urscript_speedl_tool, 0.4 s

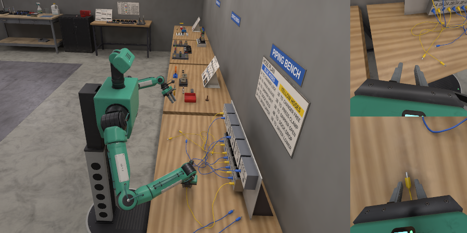R 114 1164 1165, 3 93 37, 100 0 -8, 33. L 20 967 1956, 55 79 -28, -45 0 -89, 33. Base. Camera 1184, 2 50 87, 100 -3 0

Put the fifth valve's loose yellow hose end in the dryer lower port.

speedl(in_tool([-0.004, -0.002, 0.009, 0.00, 0.00, 0.02]), a=5) # right
rq_move(179) # right
speedl(in_tool([0.000, 0.000, 0.000, 0.00, 0.00, 0.00]), a=5) # left
rq_move(179) # left
set_base([0.000, 0.000, 0.000])
